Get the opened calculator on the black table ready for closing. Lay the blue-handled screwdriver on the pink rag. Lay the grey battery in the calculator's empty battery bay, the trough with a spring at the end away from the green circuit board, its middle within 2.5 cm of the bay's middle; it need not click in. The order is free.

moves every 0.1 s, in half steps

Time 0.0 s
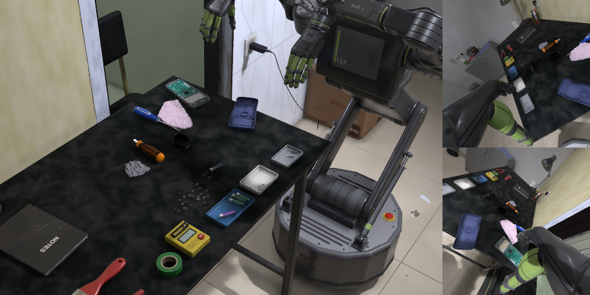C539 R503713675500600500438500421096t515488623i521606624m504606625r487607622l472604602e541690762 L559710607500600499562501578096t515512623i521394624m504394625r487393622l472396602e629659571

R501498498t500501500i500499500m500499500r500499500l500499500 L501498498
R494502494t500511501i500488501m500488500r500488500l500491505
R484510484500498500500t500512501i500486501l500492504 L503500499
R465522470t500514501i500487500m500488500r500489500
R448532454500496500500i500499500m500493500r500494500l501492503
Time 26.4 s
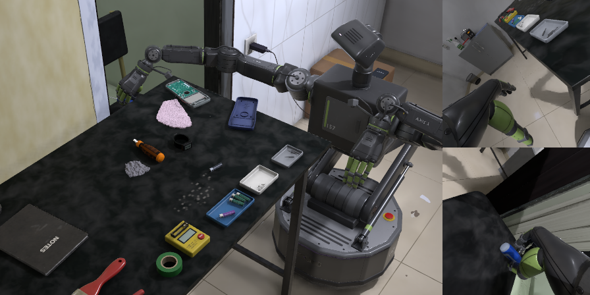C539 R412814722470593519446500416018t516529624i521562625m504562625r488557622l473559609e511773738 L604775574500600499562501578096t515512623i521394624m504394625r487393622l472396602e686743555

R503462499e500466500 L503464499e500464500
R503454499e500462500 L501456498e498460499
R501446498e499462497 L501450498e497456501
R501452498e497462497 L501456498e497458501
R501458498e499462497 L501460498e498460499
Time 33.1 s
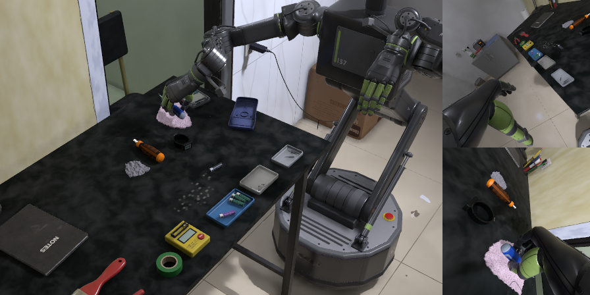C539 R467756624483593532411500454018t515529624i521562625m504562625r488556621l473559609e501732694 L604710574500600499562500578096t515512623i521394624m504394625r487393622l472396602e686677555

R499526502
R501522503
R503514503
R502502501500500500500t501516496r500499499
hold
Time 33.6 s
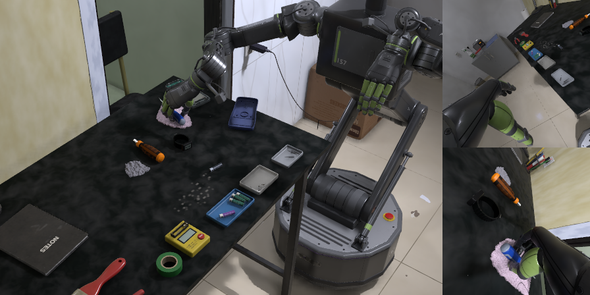C539 R466762624484593532411500454018t515529624i521562625m504562625r488557621l473559609e501734695 L604710574500600499562500578096t515512623i521394624m504394625r487393622l472396602e686677555

hold
R501498503t500512497i500493498m500497499r500499500
R501496503t500504499i500498499m500499499r500499500
R501494504t500499500i500501500m500501500r500501500l500501500e497492501
R501492503t500497500i500503500m500503500r500503500l500504500e497490501
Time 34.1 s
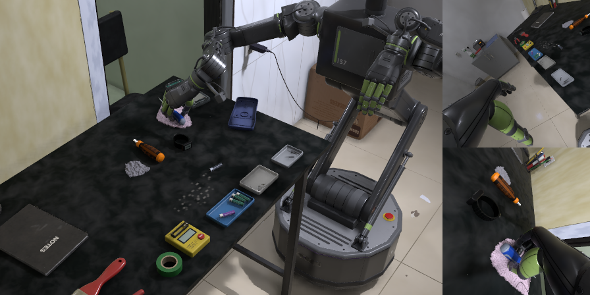C539 R466762625484593532411500454022t516527625i521563625m504564625r488557620l473560609e501733696 L604710574500600499562500578096t515512623i521394624m504394625r487393622l472396602e686677555

R502480501t500495500i500505500m500505500r500506500l500506500
R505466497500498500500t500484500i500516500m500516500r500516501l500520500
R510458488501486498500t500475499i500526500m500524500r500530501l499526500
R514456481499474496500t500470500i500533500m500530501r500532502l499532495
R516460478498468493500t500476498m500526500r500525501l500520494
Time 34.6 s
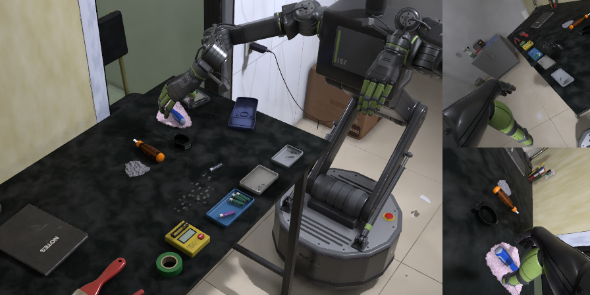C539 R468753622482594530418502443087t515495625i521599626m504595626r488592623l472595607e500730695 L604710574500600499562500578096t515512623i521394624m504394625r487393622l472396602e686677555

R516466478498466493500i500511498m500516499r500515499l501513494
R516472476498466493500i500504499m500507499r499511499l500507496
R519476473497466495500
R522482465497464495500
R523486461498464493500
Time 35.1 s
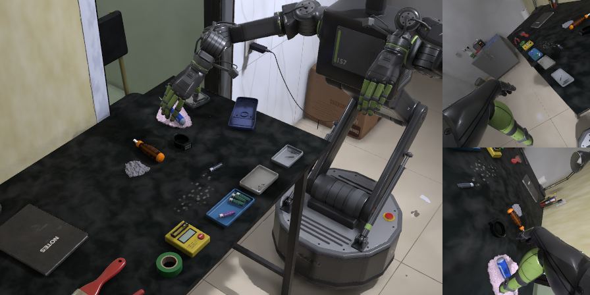C539 R473747613479595521442505419096t515488623i521604625m504606625r487607622l472602604e499727694 L604710574500600499562500578096t515512623i521394624m504394625r487393622l472396602e686677555

R526492458498466493500
R529498455498466493500
R529502455497466495500
R527506454497466495500
R527506456498466493500
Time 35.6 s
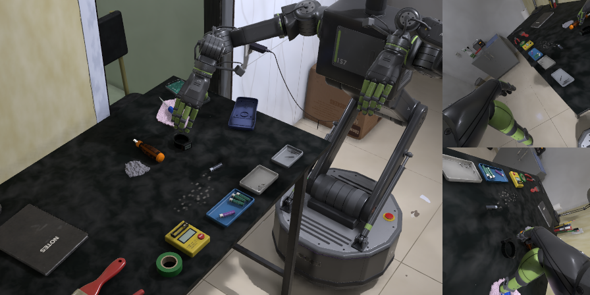C539 R481748600479597513472507404096t515488623i521604625m504606625r487607622l472602604e500729687 L604710574500600499562500578096t515512623i521394624m504394625r487393622l472396602e686677555

R526504458498466493500
R524502457497466495500
R525502455497466495500
R527504448498466493500
R529504442498466493500
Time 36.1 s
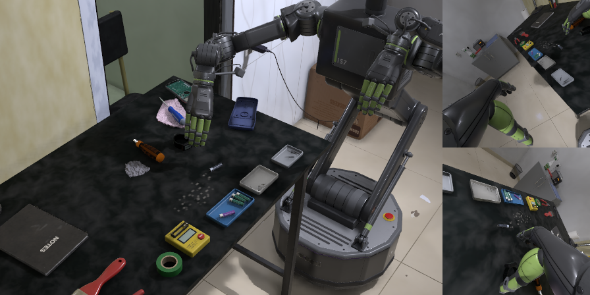C539 R488749586482598505505506400096t515488623i521604625m504606625r487607622l472602603e502729677 L604710574500600499562501578096t515512623i521394624m504394625r487393622l472396602e686677555

R530508445497466495500
R528510450497466495500
R525508455497466495500
R521508461497466495500
R520510464498466493500
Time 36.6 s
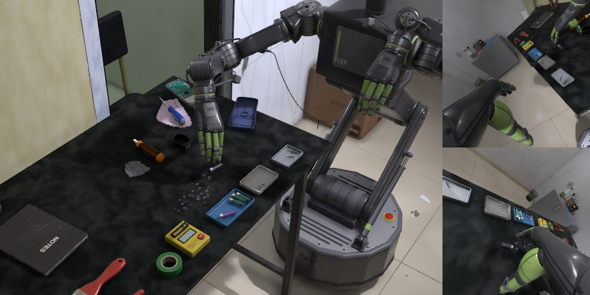C539 R494752574486599499535504406096t516488623i521604625m504606625r487607622l472602603e506729664 L605710574500600499562501578096t515512623i521394624m504394625r487393622l472396602e686677555

R519512466498466493500
R516512469497466495500
R512510475499468496500
R509506484499476496500
R507504492499486497500
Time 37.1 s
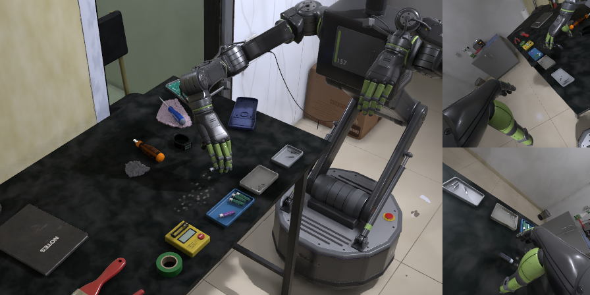C539 R499756566493600495561500421096t516488623i521604625m504606625r487607622l472603603e511726652 L605710574500600499562500578096t515512623i521394624m504394625r487393622l472396602e686677555

R503502497498494499500
hold
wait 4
R499498504
hold
R499496504
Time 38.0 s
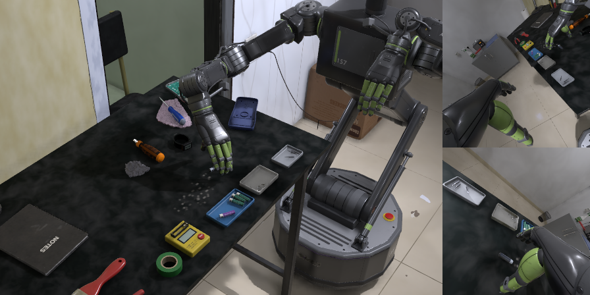C539 R499756565494600494563500422096t515488623i521604625m504606625r487607622l472603603e511726651 L605710574500600499562500578096t515512623i521394624m504394625r487393622l472396602e686677555

R499496502
hold
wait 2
Ri499502499m500495500r500499500
Ri497502499m500471496r500481501l500495502
Ri496502499m501446476r501448487l502470505
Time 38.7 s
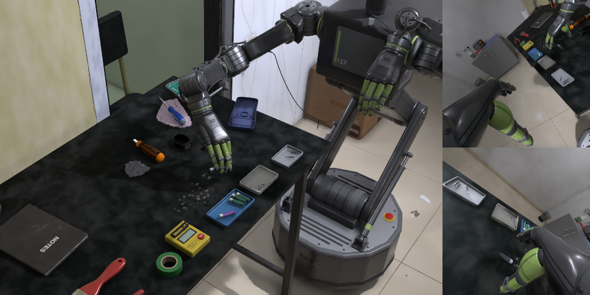C539 R498756565494600494563500422096t515488623i520603625m504595625r487601623l472601604e511726651 L605710574500600499562500578096t515512623i521394624m504394625r487393622l472396602e686677555

Ri496502499m502450458r502440462l506442488
Ri497502499m502472457r503460447l507445459
Rr502486461l505473453
Rr501499483l501496472
Rm500499497r500500495l500501493
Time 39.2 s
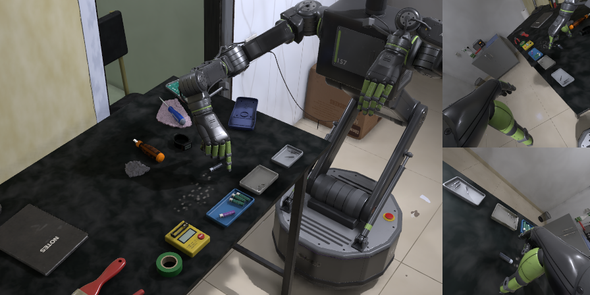C539 R498756565494600494563500422072t516488623i516606624m506544576r490540568l479538563e511726651 L605710574500600499562500578096t515512623i521394624m504394625r487393622l472396602e686677555

Rl500500498
Rl500500498
hold
Rt499508501i499496501
R501500503t500516501i500489502
R502502501500498500500t500516497i500488501
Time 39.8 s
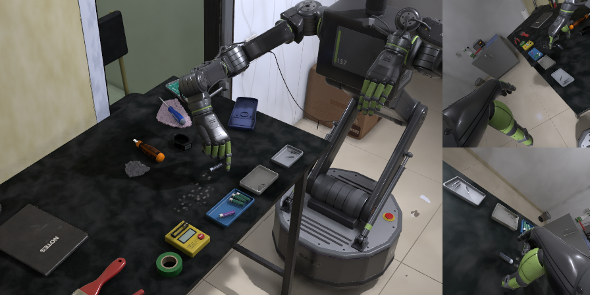C539 R499756565494600494563500422060t515496624i515600625m506543574r490540566l479539560e511726651 L605710574500600499562500578096t515512623i521394624m504394625r487393622l472396602e686677555

R500504500t500513491i500487496
R501506498500498500500t501513484i500489490
R501510498499498502500t501511486i501487483
R501514498499498502500t501512492i501490487
R500518500500498500500t500510497i501490493
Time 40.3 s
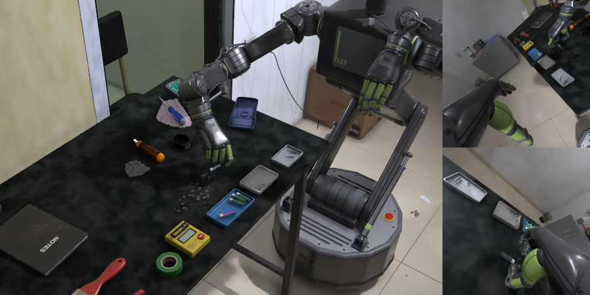C539 R498760564493600494565500424025t517520607i516576608m506543574r490540566l479539560e512726650 L605710574500600499562500578096t515512623i521394624m504394625r487393622l472396602e686677555

R502520501500498500500t500505499i501491498
R501520503t501506500i501495500
R501522503i501495500
R499520504t500499500
R499518502t500500499
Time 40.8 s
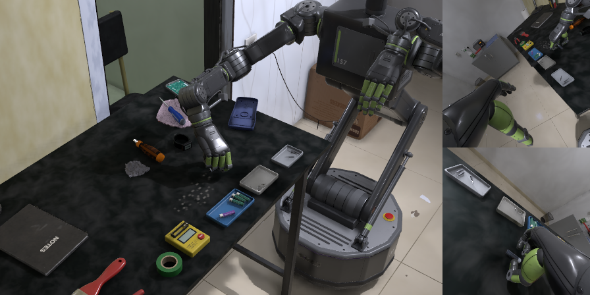C539 R498766564493600494565500424014t517526607i518567608m506543574r490540566l479539560e513729650 L605710574500600499562500578096t515512623i521394624m504394625r487393622l472396602e686677555

R499516502t500499500
R501514503t500501499i500497499m500500499r500500499l500501499
R499508502t500502500i500499500m501500500
Rt500503499i500497499l500500499
Rt500506499i500495499m500500497r500500497l500500498
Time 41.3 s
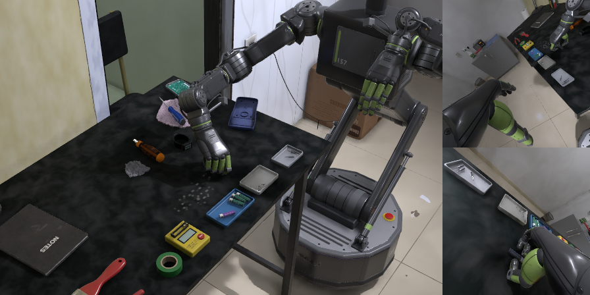C539 R498769564493600494565500424010t517528606i518564606m507543574r490540565l478539559e514730650 L605710574500600499562501578096t515512623i521394624m504394625r487393622l472396602e686677555

Rt501506498i501495498l501500497
Ri501496499m500500497r500500497
Rt501504499i501496500m500500497r500500497l501501498
R501498503t500504499i500496500m500500497r500500497l501501498
Rt500504499i500496499m500500497r500500497l500500498
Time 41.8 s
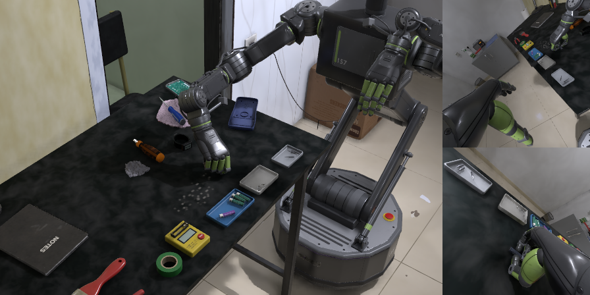C539 R498769564493600494565500424000t518536604i519558605m506543568r490540560l479540555e514730650 L605710574500600500562500578096t515512623i521394624m504394625r487393622l472396602e686677555

Rt500504499i500495499m500500497r500500497l500500498
R499498502t500504499i501495499m500500497r500501497l500500498
Rt500504499i501495499m500500497l500501498
Rt500505498i501494498m500501498l500501498
R499498502t500506498m500501498r499501499
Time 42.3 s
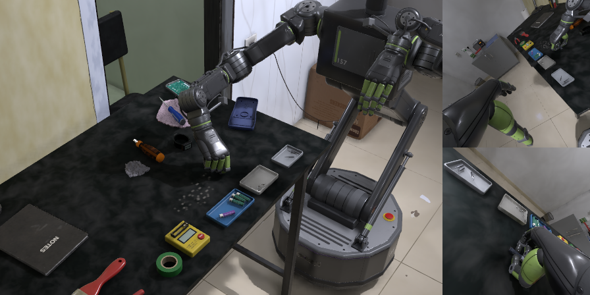C539 R498768564493600494565500424000t518536605i519557606m506544564r490541557l478541552e514730650 L605710574500600499562501578096t515512623i521394624m504394625r487393622l472396602e686677555

R499490504i501493498m500501499l500501499
R499476508i501493497m500501499r500502499
R498456518497500501500t500507497
R495442534497502503500
R494438565494502504500
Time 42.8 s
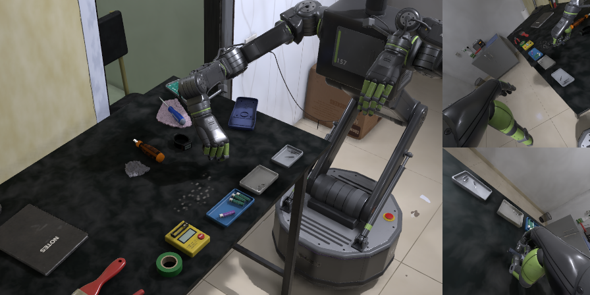C539 R497759570491599493564500423000t517537605i519557607m506545563r490543556l478542551e510729654 L605710573500600500562500578096t515512623i521394624m504394625r487393622l472396602e686677555

R490446589494502504500
R484466602494502504500
R479486605494502504500
R479496607496502505500
R480498609497502503500
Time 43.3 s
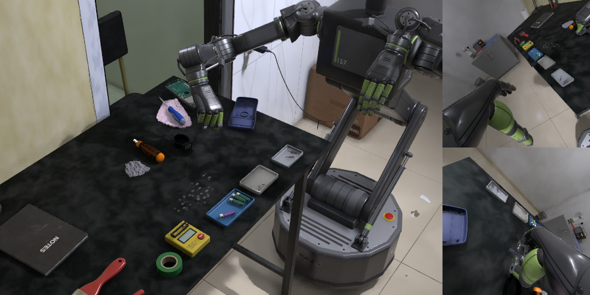C539 R492753595485598488563500422000t517537605i519557607m506545563r490543556l478542551e502734682 L604710574500600500562500578096t515512623i521394624m504394625r487393622l472396602e686677555

R484500610497502503500
R486502609496502505500e500490618
R486500609494502504500
R486500609495502503500
R486506609497502503500t502507498i502492496
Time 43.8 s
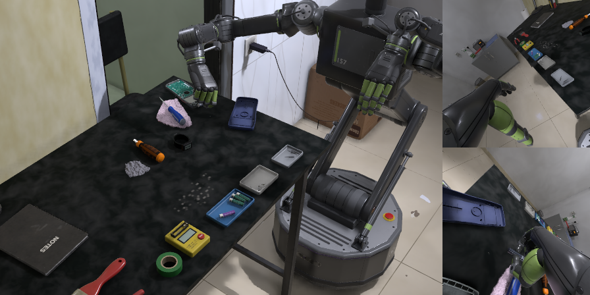C539 R487753628480597483561499421000t517537605i519557607m506545563r490543556l478542551e504731715 L604710574500600499562500578096t515512623i521394624m504394625r487393622l472396602e686677555

R487512605496502505500
R490524589496500505500
R493534569497500503500
R496536547497502503500
R497530528
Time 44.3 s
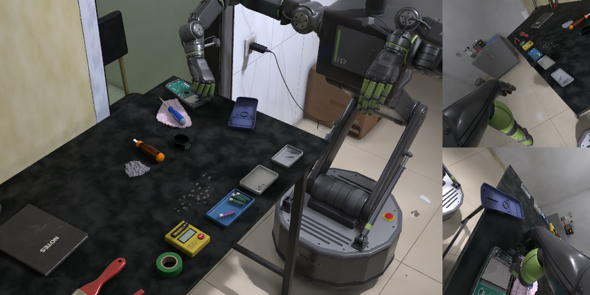C539 R485761647476595480560499420000t518537606i520556608m506545563r490543556l478542551e512703739 L605710574500600499562501578096t515512623i521394624m504394625r487393622l472396602e686677555

R498516514
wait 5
R503498499
hold
R503498499
hold
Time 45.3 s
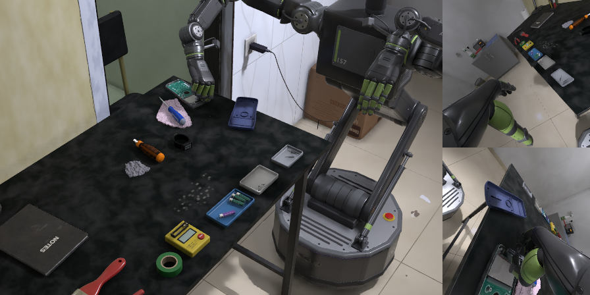C539 R485763648476595480560498420000t518537606i520556608m506545563r490543556l478542551e512699739 L604710574500600499562501578096t515512623i521394624m504394625r487393622l472396602e686677555

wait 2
R496498501
R491498501
R494500500
R497502501
R497504501t501506497i501492494
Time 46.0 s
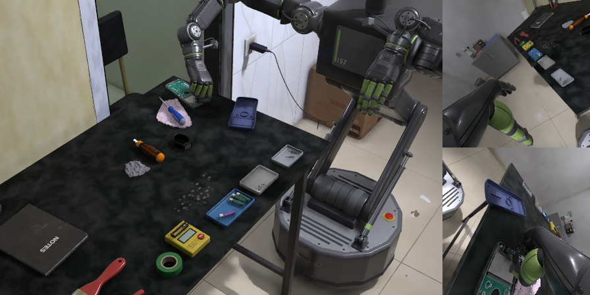C539 R483763648476595480560498420000t518537606i520556608m506545563r490543556l478542551e512701739 L604710574500600499562501578096t515512623i521394624m504394625r487393622l472396602e686677555

R500506500
hold
R501502498
hold
hold
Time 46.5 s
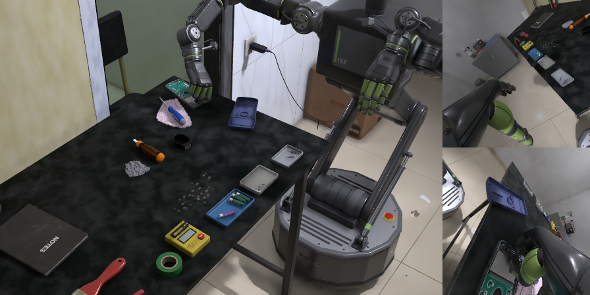C539 R483765649476595480560498420000t519537606i520556608m506545563r490543556l478542551e512702739 L604710574500600499562501578096t515512623i521394624m504394625r487393622l472396602e686677555

R502498501
hold
hold
R502500501
R504504501
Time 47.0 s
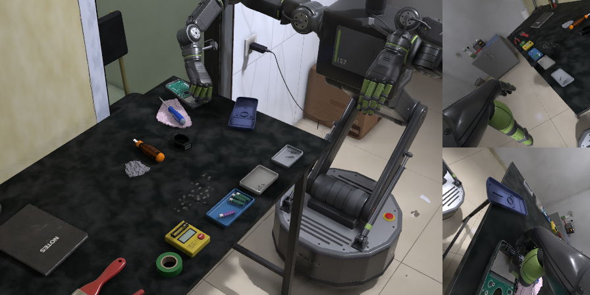C539 R483765649476595480560498420000t519537606i520556607m506545563r490543556l478542551e512702739 L604710574500600499562501578096t515512623i521394624m504394625r487393622l472396602e686677555

hold
R501498498
hold
R500498500
hold
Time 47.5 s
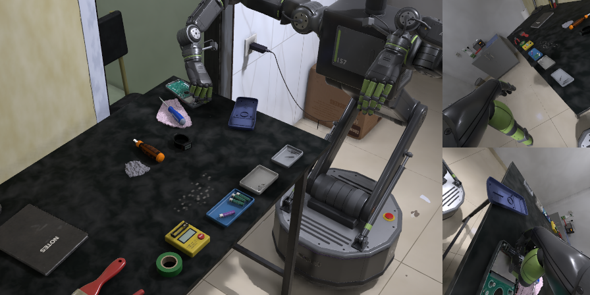C539 R483765649476595480560498420000t519537606i521556607m506545563r490543556l478542551e512702739 L604710574500600499562501578096t515512623i521394624m504394625r487393622l472396602e686677555

hold
hold
Rt501504498i500494496
Rt500501500i500498499
Rt500499500i500501500
Rt500497500i500504500
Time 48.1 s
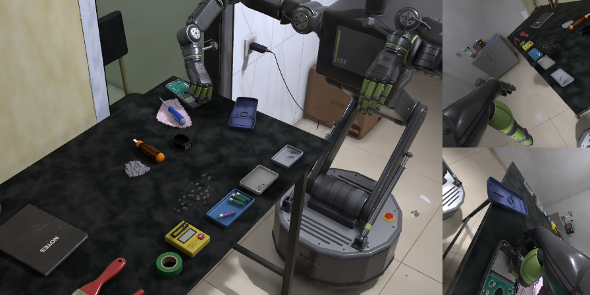C539 R483765649476595480560498420000t519536606i520556607m506545563r490543556l478542551e512702739 L604710574500600499562501578096t515512623i521394624m504394625r487393622l472396602e686677555

Rt500495500i500507500m500500501
Rt499494501i498507500m500499505r500497503l500500503
Rt499496500m500499506r500498506l500499504
Rm500500506l501498506
R503494499m500500506r500500503l500499503
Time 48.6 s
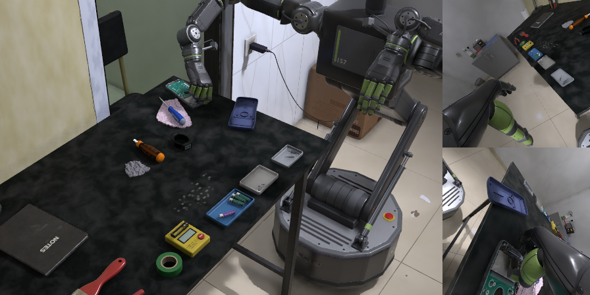C539 R483765649476595480560498420010t518529606i519565607m506544568r490540560l478541554e512702739 L604710574500600499562501578096t515512623i521394624m504394625r487393622l472396602e686677555

R501480498i499500500m500499505r500500502l500500502
R499460502r500500502l500500502
R498432512r500500502
R497410522m500500501r500500502
R497404530500498500500r500500502
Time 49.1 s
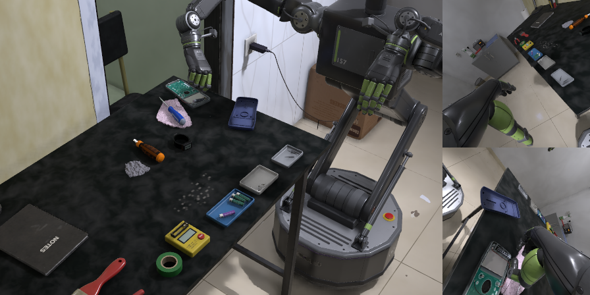C539 R482754651476595480560498420010t518529606i518565607m506543574r490540564l478540558e515692741 L604710574500600499562500578096t515512623i521394624m504394625r487393622l472396602e686677555

R493412534l500499501
R493434527500500500500e522464511
R495458517l501499501
R496480507
hold
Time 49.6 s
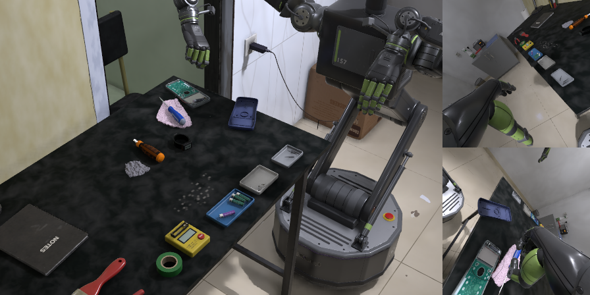C539 R480736658476595480560498420010t518529606i518565607m506543574r490540566l479539560e519684743 L605710574500600499562501578096t515512623i521394624m504394625r487393622l472396602e686677555

hold
hold
hold
hold
hold
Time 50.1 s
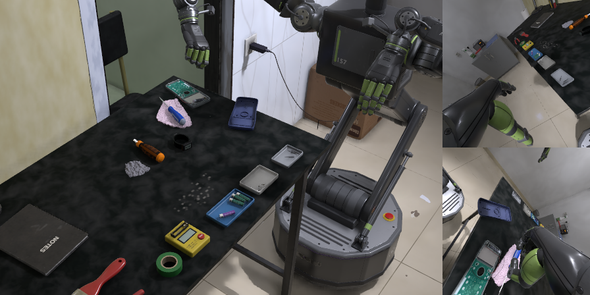C539 R480736658476595480560498420010t518529606i518565607m506543574r490540566l479539560e519684743 L604710574500600499562501578096t515512623i521394624m504394625r487393622l472396602e686677555

hold
hold
hold
hold
hold
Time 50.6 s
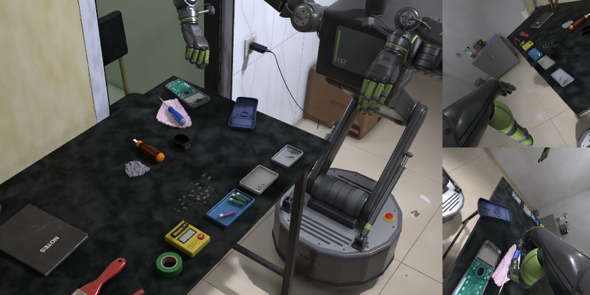C539 R480736658476595480560498420010t518529606i518565607m506543574r490540566l479539560e519684743 L604710574500600499562501578096t515512623i521394624m504394625r487393622l472396602e686677555

done
